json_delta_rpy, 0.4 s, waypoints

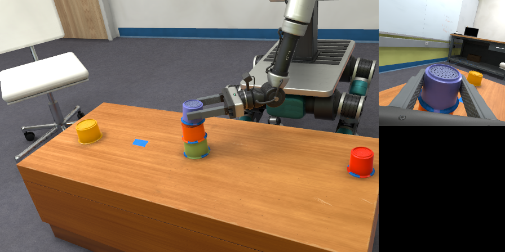R 626 -195 550, 56 -83 -2, -83 -56 3, 66. Camera 1547 406 1118, -72 -48 -50, -48 87 -15

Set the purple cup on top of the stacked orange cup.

{"arm": {"position": {"x": 3.7, "y": -4.8, "z": -3.3}, "rotation": {"roll": 1.0, "pitch": 0.6, "yaw": 0.0}, "grip": 0.48}}
